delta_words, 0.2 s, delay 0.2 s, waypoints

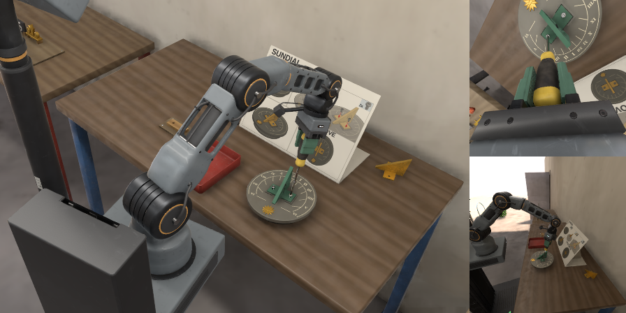R 224 932 1076, -18 96 -23, -28 18 94, 29. Base. Camera 1982, 2 67 74, 100 -3 0

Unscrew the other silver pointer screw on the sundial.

R left 9 up 17 near 12 tipnear 1 cw 36 tipright 11 close 29 B500500500
